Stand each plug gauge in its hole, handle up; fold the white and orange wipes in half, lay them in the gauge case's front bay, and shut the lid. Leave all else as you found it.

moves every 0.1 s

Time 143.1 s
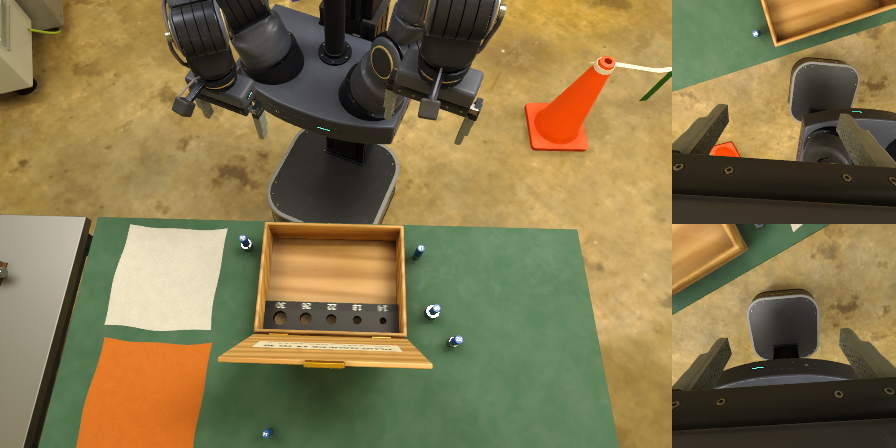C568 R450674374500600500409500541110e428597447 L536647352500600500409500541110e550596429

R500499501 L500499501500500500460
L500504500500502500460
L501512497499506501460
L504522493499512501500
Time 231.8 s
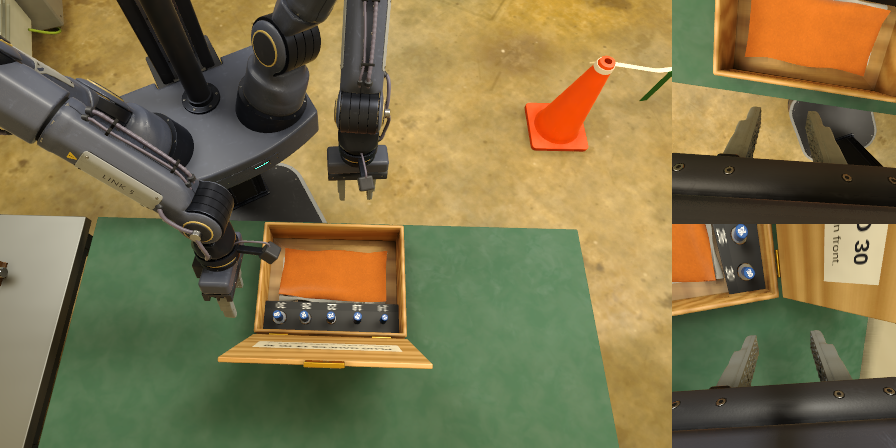C568 R453692291499594466496466406052e397588335 L510700346501598483400500497045e514589415

R532467491
R537462490
R539461491
R540459491
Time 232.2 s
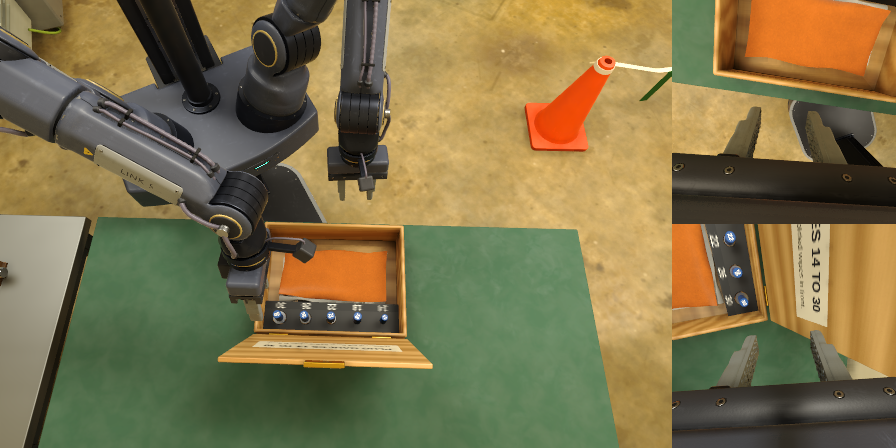C568 R469677287499594466496466406052e402590335 L510700346501598483400500497045e514589415

R538460490
R537460489
R537461487
R534464482
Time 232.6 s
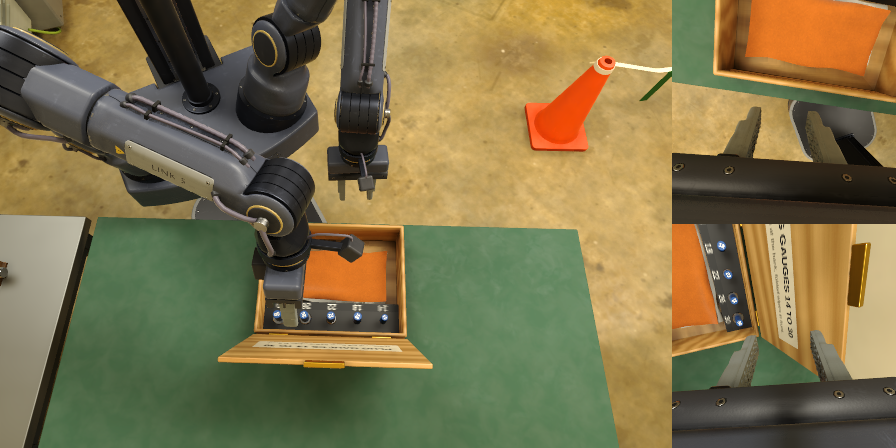C568 R484661282499594466496466406052e412594333 L510700346501598483400500497045e514589415

R531469476
R525477468
R517488465499501500500
R508495467
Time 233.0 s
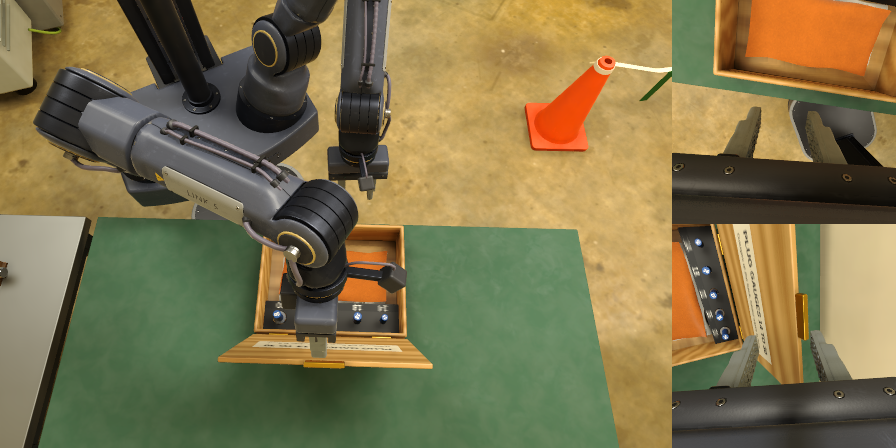C568 R494653269498594466496466406052e426604329 L510700346501598483400500497045e514589415

R501500477
R498501488
hold
R498499499
hold
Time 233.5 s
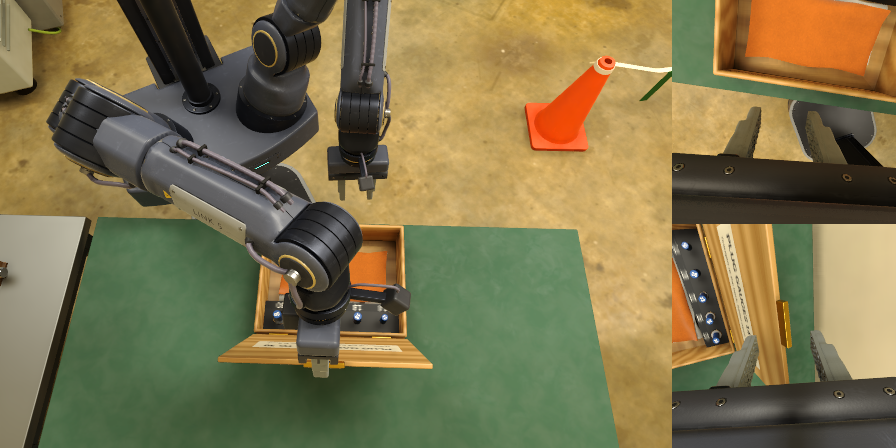C568 R494653265499594466495466406052e429608326 L510700346501598483400500497045e513589415

R498500499 L500499501
R498508497 L505498508
R498517494500499500484 L511497517
R499524492 L519496528
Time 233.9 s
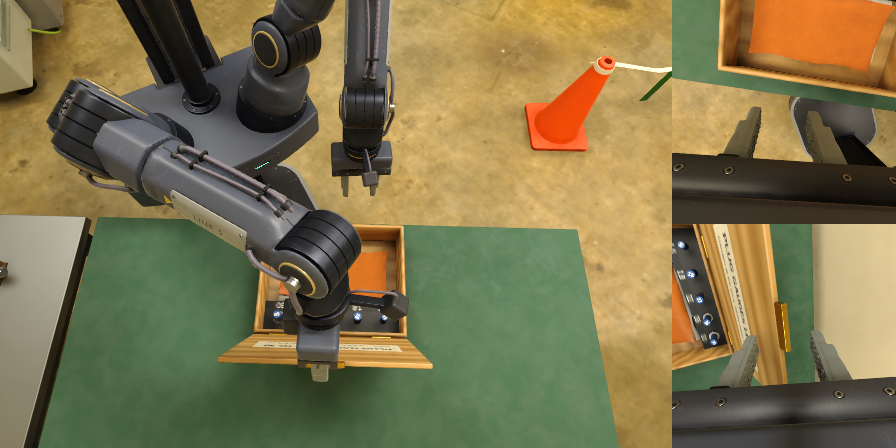C568 R494657263499594465496465406052e429609325 L512699349501598483400500497045e512588418

R500524496500500500480 L525495535
R500516514 L530494541
R500503534499500499500 L531493542
R501493548497499499500 L530493543
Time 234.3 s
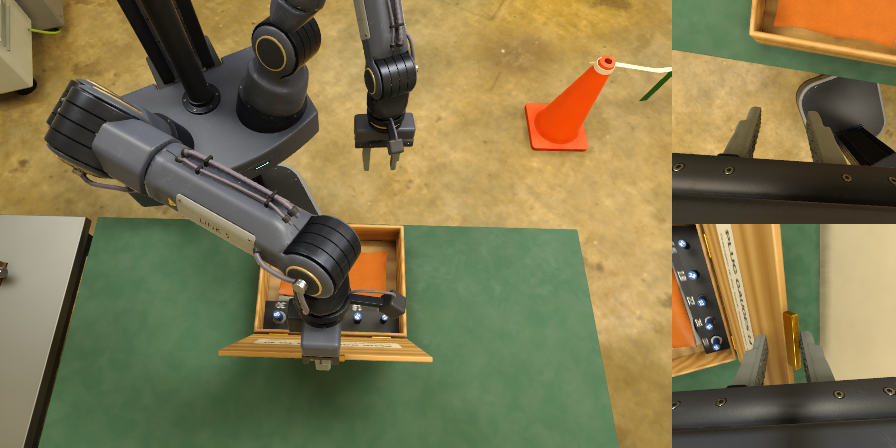C568 R495663268499594465496465406032e427606327 L524697365500598482400500497045e503585429

R502493551495500500500 L529494542
R502497550494500500500 L529494539501500499500
R500501549494500500500 L527495534
R499506550494500500500 L521495528
